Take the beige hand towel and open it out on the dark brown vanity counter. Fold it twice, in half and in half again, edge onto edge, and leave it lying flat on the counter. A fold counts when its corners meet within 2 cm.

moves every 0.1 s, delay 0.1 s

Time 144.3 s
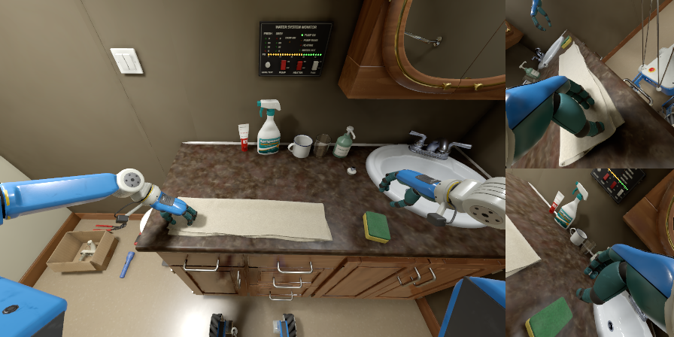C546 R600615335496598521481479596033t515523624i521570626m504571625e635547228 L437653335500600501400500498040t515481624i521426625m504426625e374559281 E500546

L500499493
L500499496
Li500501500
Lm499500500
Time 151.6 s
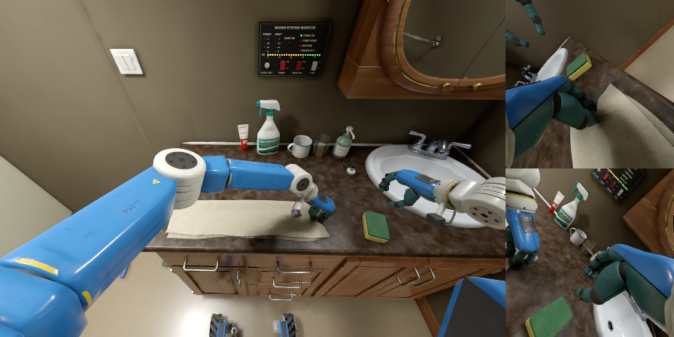C546 R599615335496598521481479596033t515523624i521570626m504571625e634547228 L556654338500600500400500504003t515465625i522447626m504446627e460573316 E500546

Lt501486495i498512495m500507496
Lt503473489i497521491m500511494
Lt505463483i497526487m501514492
L497502500t505464483
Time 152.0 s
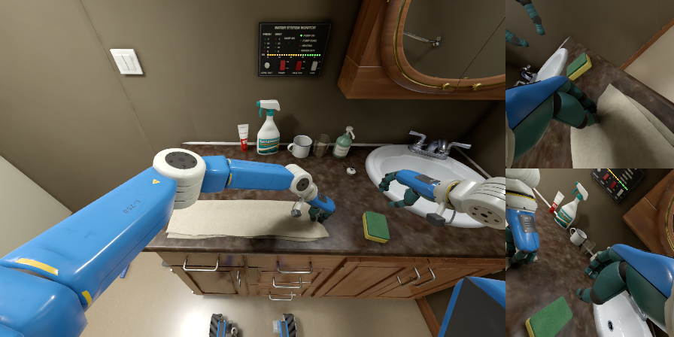C546 R599615335496598521481479596033t515523624i521570626m504571625e634547229 L556654338500600500400500504001t514464625i521449626m504448627e460573316 E500546

hold
hold
L497495500
L494489500
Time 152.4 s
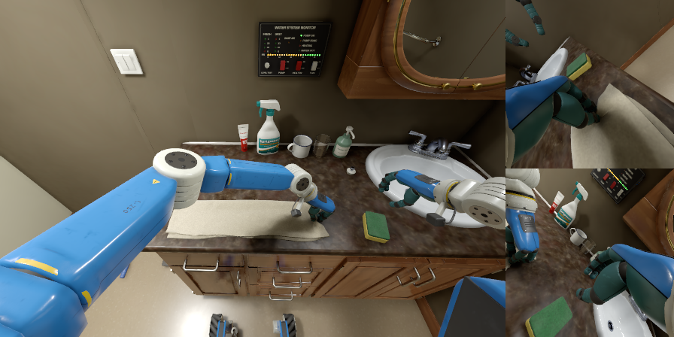C546 R599615335496598521481479596033t515523624i521570626m504571625e634547229 L556653338500600500400500504000t515464625i521449626m502451626e460573317 E500546

L490478500
L487468500
L481461499500500499500
L475459499e471471509
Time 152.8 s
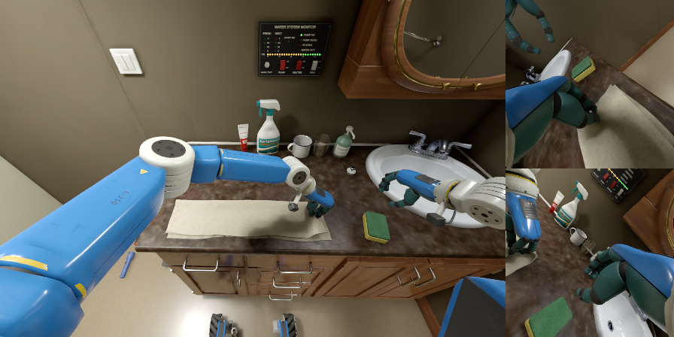C546 R599615335496598521481479596033t515523624i521570626m504571625e634547228 L552645338500600500400500504000t515464625i521449626m502451625e455568318 E500546

L465460500500500499500e462470507
L458462500500501498500e456473504
L453463501
L452464501499500498500
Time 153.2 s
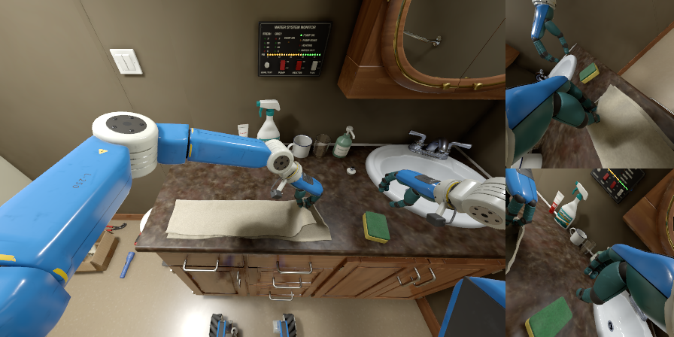C546 R599615335496598521481479596033t515523624i521570626m504571625e634547228 L538630339502600500400502505000t515464625i521449626m502451625e441556321 E500546

L451465501499500498500
L449470500499500498500e450487488
L447476501499500497500e449493485
L444484501499500496500e448498480
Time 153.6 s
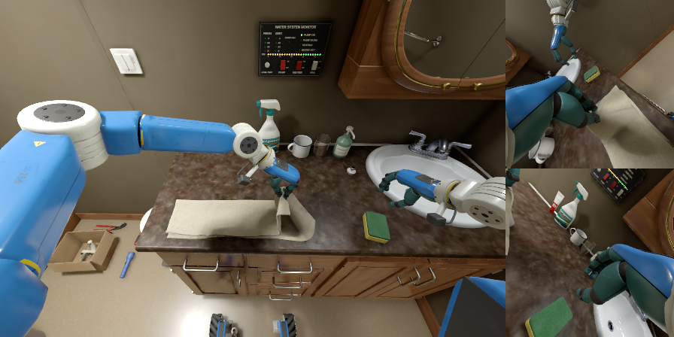C546 R599616335496598521481479596033t515523624i521570626m504571625e634547228 L520617340505600500400505504000t515464625i521449626m502451625e420549319 E500546

L442491501499500496500
L441495502500500495500
L440500502500501495500
L441504501500501495500e459513468
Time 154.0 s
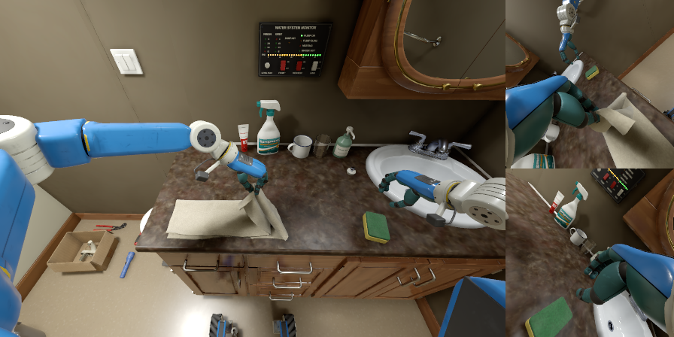C546 R599616335496598521481479596033t515523624i521570626m504571625e634547228 L495614341512599500401512504000t514463625i521449626m502451625e395551306 E500546

L442509501499500495500e463512467
L443515501499500494500e469515468
L444520501499500494500e473515469
L444522501500500494500
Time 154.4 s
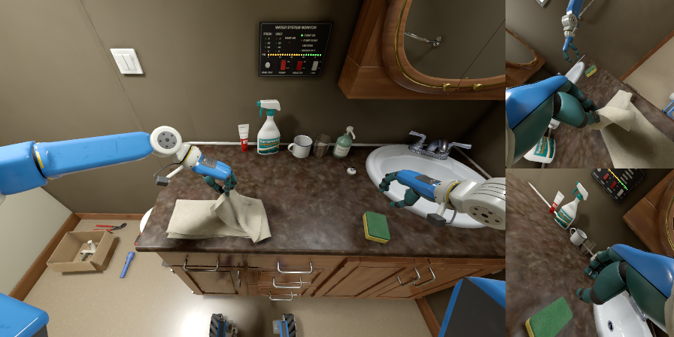C546 R600616335496598521481479596033t515523624i521570626m504571625e634547228 L476619342519598499402519505000t514463625i521449626m502451625e384555296 E500546

L446524501500500495500
L449524501500500495500
L453526501500500496500
L457528501500500496500
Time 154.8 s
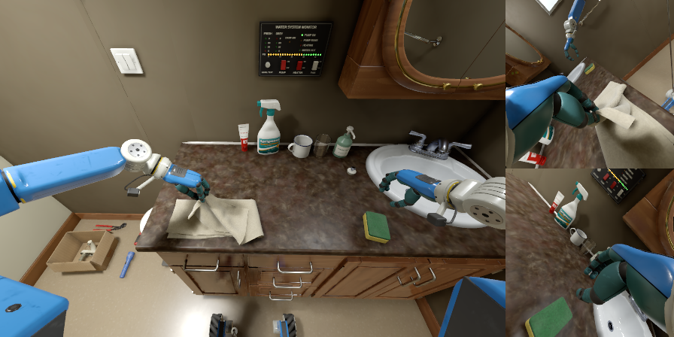C546 R600615335496598521481479596033t515523624i521570626m504571625e635547228 L455628342526596499404526504000t514463625i521449626m502451625e376561285 E500546

L462529501500500497500e498515492
L467529500500500498500e501514497
L475525500500500499500
L482522499
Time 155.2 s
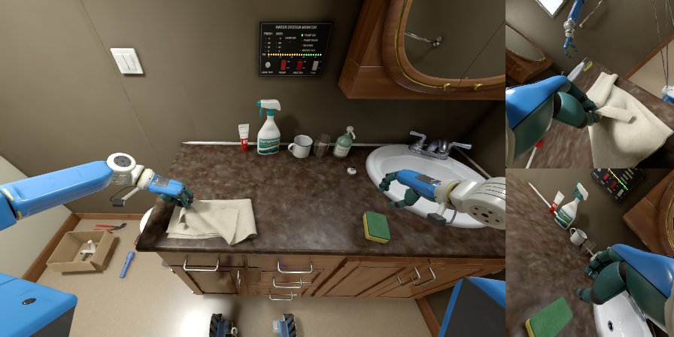C546 R600615335496598521481479596033t515523624i521570626m504571625e635547228 L441640343530595499405530504000t514463625i521449626m502451625e375567280 E500546

L490516500
L495510500500500500500
L498504500
hold
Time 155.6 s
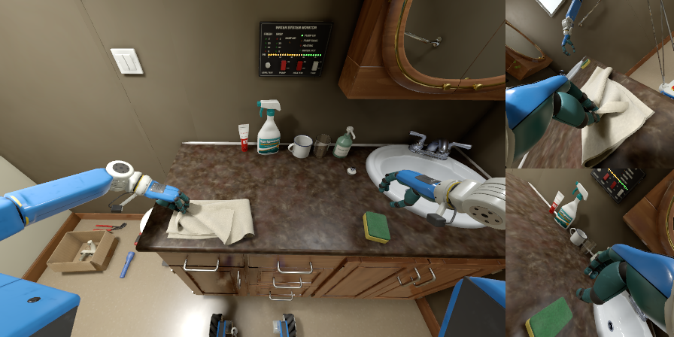C546 R600615335496598521481479596033t515523624i521570626m504571625e635547228 L437646343531595499405531504000t514463625i521449626m502451625e376572280 E500546

hold
R492499499500498499500
R482500499499495499500
R469502500498490499500 L499499499
R459503501498487498500e500494527
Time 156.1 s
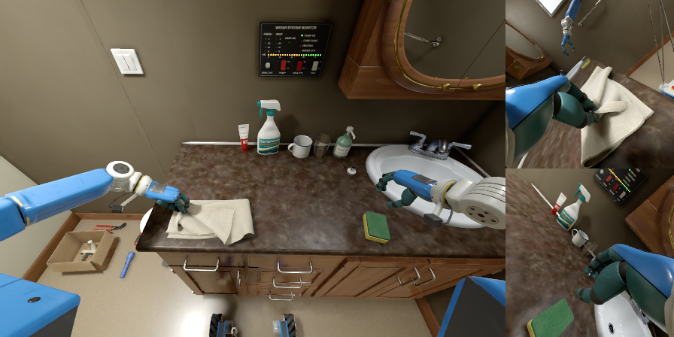C546 R596616335496598520478479595033t515523624i521570626m504571625e635546230 L437646343531595499405531504000t514463625i521449626m502451625e376572280 E500546

R451503502498485498500e501513527
R447504502498485498500 L500499499
R444504501498484498500
R442504501498482498500
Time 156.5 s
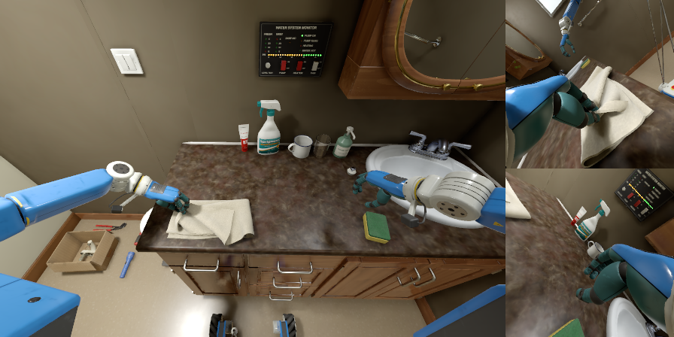C546 R579618336495599516460483590033t515523624i521570626m504571625e635550240 L437646343531595499405531504000t514463625i521449626m502451625e376572280 E500546

R442504501498482498500
R442504502497482498500
R443504502497483498500
R442504502497483498500
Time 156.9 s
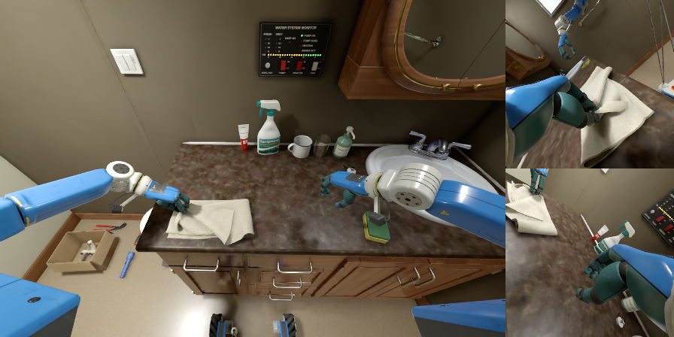C546 R557620337495599512440488579033t515523624i521570626m504571625e632567254 L437646343531595499405531504000t514463625i521450626m502451625e376572280 E500546

R443504501498483498500
R443504501498483498500e472522547
R443504501498483498500e471504552
R442504501498483498500e471484557
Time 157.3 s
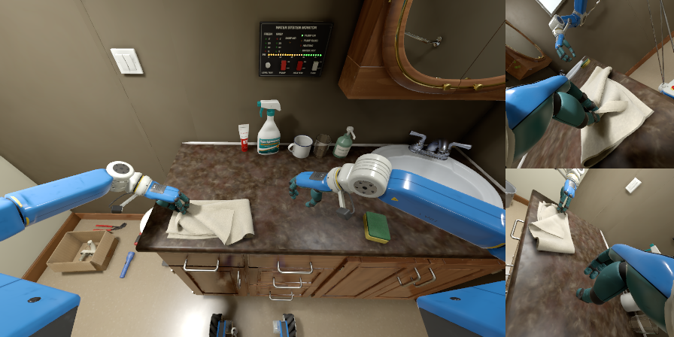C546 R534623338496600507423493563033t515523624i521570626m504571625e623579272 L437646343531595499405531504000t514463625i521450626m502451625e376572279 E500546

R443504502498483498500e468467560
R443505501497483498500e462455561
R444506501497484498500e455451558
R447508501498486499500e449450551
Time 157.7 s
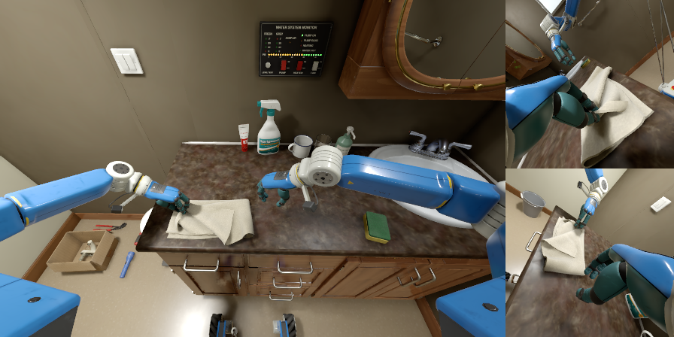C546 R511625338499600503410498543033t515523624i521570626m504571625e610569295 L437646343531595499405531504000t514463625i521450626m502451625e376572279 E500546

R452513500499490499500e451468539
R457517500500494499500e456493527
R461521498
R464522498
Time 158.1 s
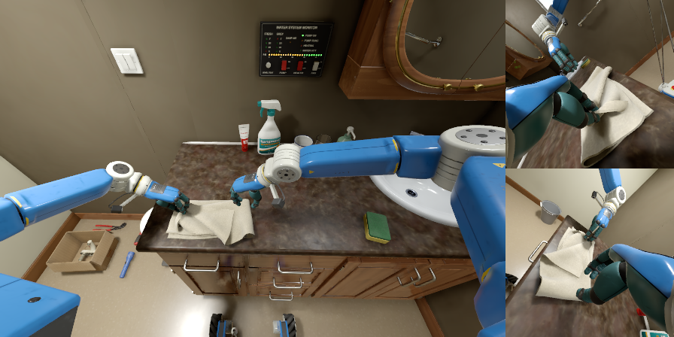C546 R490632339501600500404501529033t515523624i521570626m504571625e588558313 L438646343531595499405531504000t514463625i521450626m502451625e377572279 E500546

R472519498500500501500
R481513498
R491505499
R497501498
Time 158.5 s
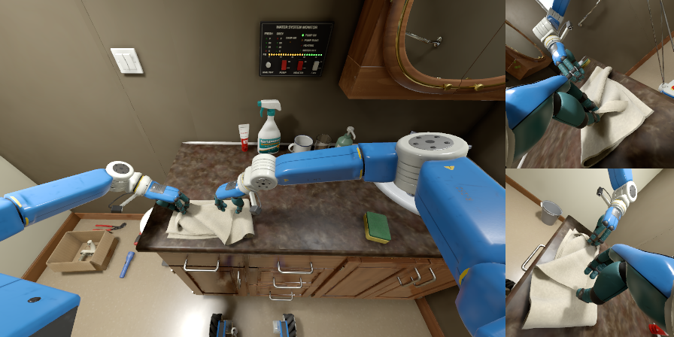C546 R480638339501600500404501529033t515523624i521570626m504571625e580563315 L438646343531595499405531504000t514463625i521450626m502451625e376572279 E500546

hold
hold
hold
hold
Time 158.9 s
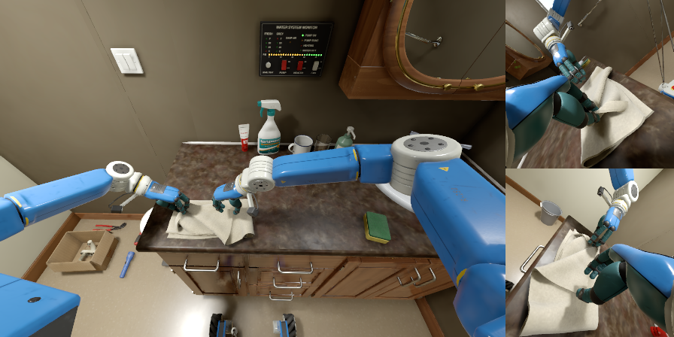C546 R479639339500600500404500529033t515523624i521570626m504571625e579564315 L438646343531595499405531504000t514463625i521450626m502451625e376572279 E500546

hold
R502499499
hold
R502498499
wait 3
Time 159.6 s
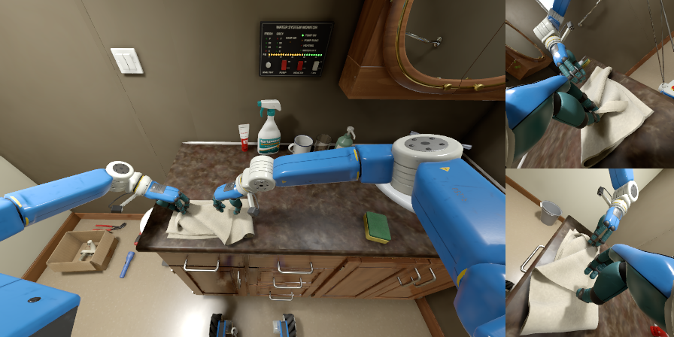C546 R480639339500600500404500529033t515523624i521570626m504571625e580564315 L438646343531595499405531504000t514463625i521450626m502451625e376572279 E500546

R501502499
R501506499
R500511499
R500514499
R500516499e494504501
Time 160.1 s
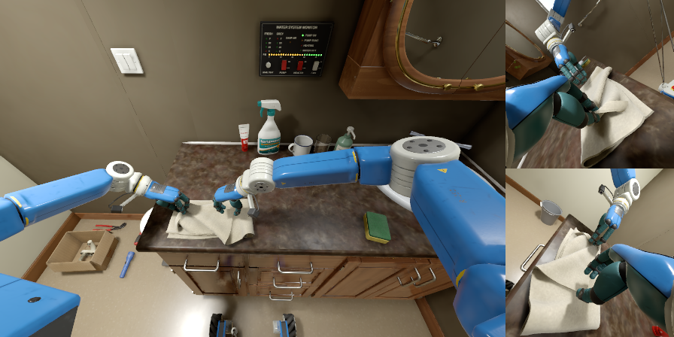C546 R480641339500600500404500529033t515523624i521570626m504571625e579565315 L438646343531595499405531504000t514463625i521450626m502451625e376572279 E500546

R500516500e492498503
R500512500500501500500e492497503
R500508499e492497503
R501504498e495497502
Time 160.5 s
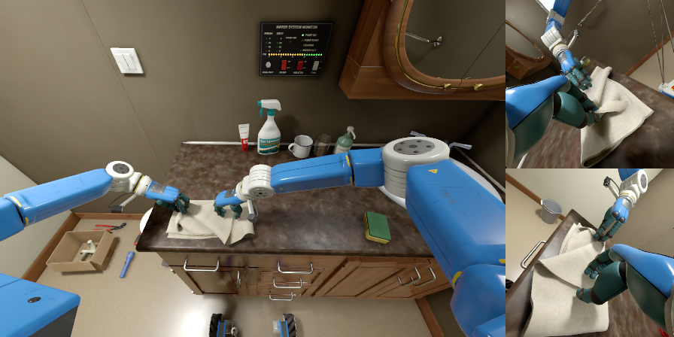C546 R479648339500600500404500529033t515523624i521570626m504571625e576566316 L438646343531595499405531504000t514463625i521450626m502451625e376572279 E500546

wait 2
Rm500499500
hold
R500499499t500505500i500494500m500495500
R499499500e495496502
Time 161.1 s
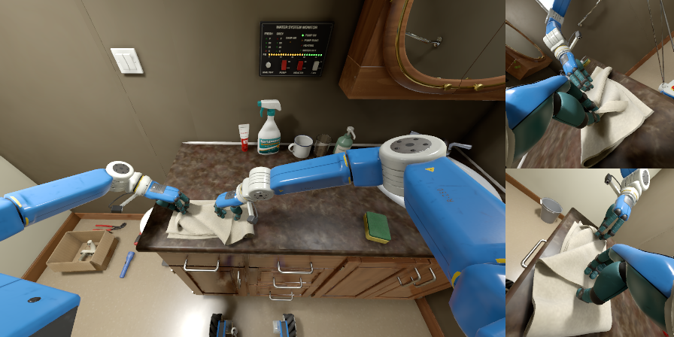C546 R479649339500600500404500529032t515523624i521570626m504571625e576565316 L438646343531595499405531504000t514463625i521450626m502451625e376572279 E500546

R498499500i500494500m500495500e493493503
R497498500t500504500i500494500m500495500e491491504
R497499500t500504500i500494500m500495500e493493503
R497498500t500504500i500494500m500495500e493492503
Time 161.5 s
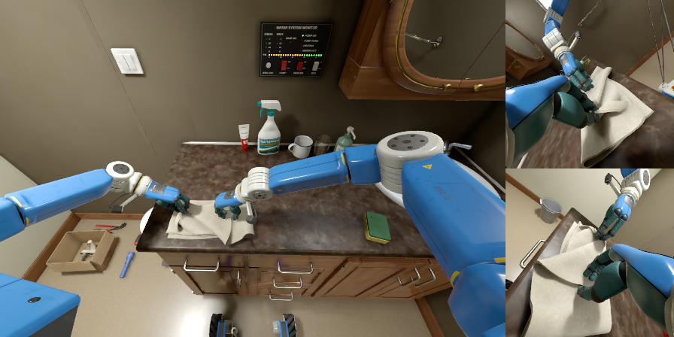C546 R478650339500600500404500529022t515528624i521564626m505565625e574563317 L438646343531595499405531504000t514463625i521450626m502451625e376572279 E500546

R498499499t500504500i500493500m500495500e492492503
R498499499t500504500i500493500m500495500e492492503
R498499500t500504500i500493499m500495500e494494502
R498498500t500505500i500492499m500495500e493496502
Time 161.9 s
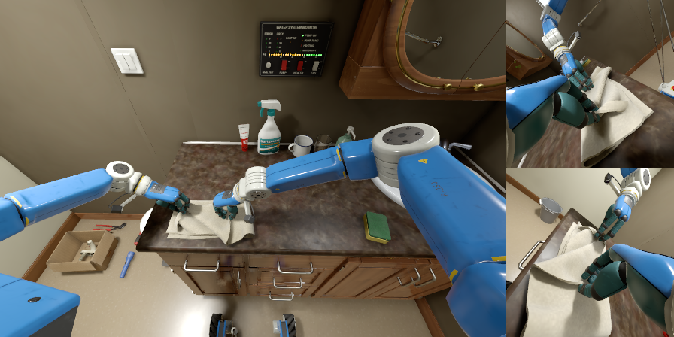C546 R477649340500600500404500529009t515533624i521556626m505558626e570560319 L438646343531595499405531504000t514463625i521450626m502451625e376572279 E500546

R498498500t500505500i500493499m500495500
R497499500t500505500i500494499m500495500
Rt500506499i499495498m500494499
Rt500508499m500494499
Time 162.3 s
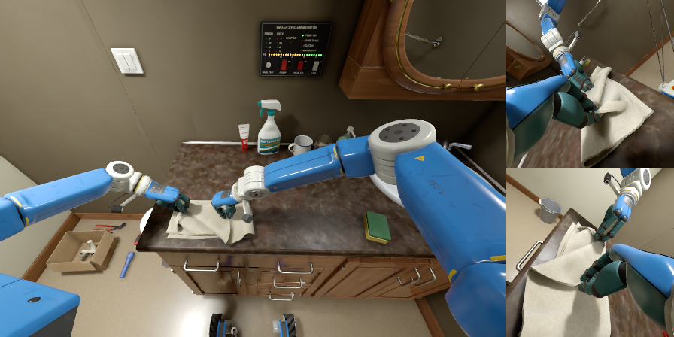C546 R476649340500600500404500530002t515535625i522551626m505553626e569559319 L438646343531595499405531504000t514463625i521450626m502451625e376572279 E500546

Rt500503499i499497499m500495500
Rt502516495i499491496m500497498
Rt503529488i498483492m500493495
Rt505538482i497478488m500491493
